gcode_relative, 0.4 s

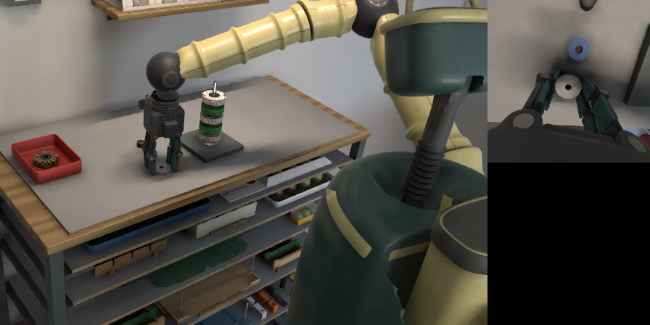R 598 222 29, 0 0 -100, 0 -100 0, 42. Camera -475 659 756, 73 -45 -52, -46 -88 12

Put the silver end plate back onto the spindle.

G91 G1 X0.3 Y-0.1 Z4.8 A0.0 B0.0 C0.0 S34.0
